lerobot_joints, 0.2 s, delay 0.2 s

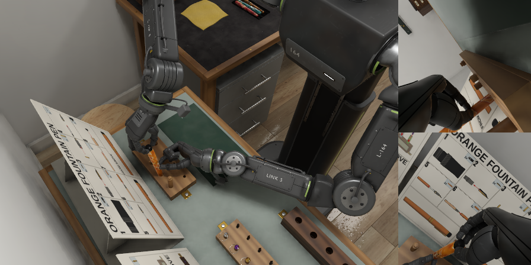R joints 114 30 -124 97 78 -53 76, 580 -112 175, -12 5 -99, 99 -4 -12, 11, tips 12 28 104, 20 50 105, 5 52 105, -8 34 50, -18 33 45. L joints 37 19 -68 90 -18 -11 -26, 556 -102 69, 96 -25 -14, 26 97 0, 0, tips 13 -35 103, 14 -47 105, 5 -37 58, -8 -34 52, -18 -34 47. Torso joints 748. Base. Camera 791 344 917, -37 -45 -81, -78 63 0
{"right_j1.pos": 113.5, "right_j2.pos": 30.3, "right_j3.pos": -123.7, "right_j4.pos": 97.1, "right_j5.pos": 77.9, "right_j6.pos": -53.3, "right_j7.pos": 76.3, "right_grip.pos": 13, "right_thumb_x.pos": 11.6, "right_thumb_y.pos": 27.8, "right_thumb_z.pos": 103.7, "right_index_x.pos": 20.4, "right_index_y.pos": 50.5, "right_index_z.pos": 105.0, "right_middle_x.pos": 5.3, "right_middle_y.pos": 51.6, "right_middle_z.pos": 105.1, "right_ring_x.pos": -8.0, "right_ring_y.pos": 33.9, "right_ring_z.pos": 50.5, "right_little_x.pos": -17.7, "right_little_y.pos": 33.0, "right_little_z.pos": 45.4, "left_j1.pos": 36.8, "left_j2.pos": 18.5, "left_j3.pos": -68.1, "left_j4.pos": 89.7, "left_j5.pos": -17.7, "left_j6.pos": -10.8, "left_j7.pos": -26.1, "left_grip.pos": 0, "left_thumb_x.pos": 13.1, "left_thumb_y.pos": -34.9, "left_thumb_z.pos": 103.0, "left_index_x.pos": 13.8, "left_index_y.pos": -47.2, "left_index_z.pos": 104.7, "left_middle_x.pos": 5.4, "left_middle_y.pos": -36.9, "left_middle_z.pos": 58.5, "left_ring_x.pos": -7.9, "left_ring_y.pos": -34.3, "left_ring_z.pos": 52.2, "left_little_x.pos": -17.8, "left_little_y.pos": -33.6, "left_little_z.pos": 47.3, "t1.pos": 747.9, "forward.pos": 0.0, "left.pos": 0.0, "turn_left.pos": 0.0}

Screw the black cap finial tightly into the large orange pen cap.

{"right_j1.pos": 103.7, "right_j2.pos": 38.9, "right_j3.pos": -112.3, "right_j4.pos": 90.2, "right_j5.pos": 100.5, "right_j6.pos": -42.7, "right_j7.pos": 11.8, "right_grip.pos": 23, "right_thumb_x.pos": 12.7, "right_thumb_y.pos": 22.7, "right_thumb_z.pos": 103.7, "right_index_x.pos": 20.4, "right_index_y.pos": 55.8, "right_index_z.pos": 105.0, "right_middle_x.pos": 5.2, "right_middle_y.pos": 57.0, "right_middle_z.pos": 104.8, "right_ring_x.pos": -8.0, "right_ring_y.pos": 34.0, "right_ring_z.pos": 52.3, "right_little_x.pos": -17.6, "right_little_y.pos": 33.0, "right_little_z.pos": 46.3, "left_j1.pos": 37.1, "left_j2.pos": 18.3, "left_j3.pos": -68.0, "left_j4.pos": 89.0, "left_j5.pos": -17.6, "left_j6.pos": -10.5, "left_j7.pos": -26.0, "left_grip.pos": 0, "left_thumb_x.pos": 13.7, "left_thumb_y.pos": -39.0, "left_thumb_z.pos": 101.7, "left_index_x.pos": 14.5, "left_index_y.pos": -41.2, "left_index_z.pos": 102.9, "left_middle_x.pos": 5.4, "left_middle_y.pos": -36.7, "left_middle_z.pos": 57.9, "left_ring_x.pos": -8.0, "left_ring_y.pos": -34.3, "left_ring_z.pos": 52.2, "left_little_x.pos": -17.6, "left_little_y.pos": -33.6, "left_little_z.pos": 47.4, "t1.pos": 747.9, "forward.pos": 0.0, "left.pos": 0.0, "turn_left.pos": 0.0}
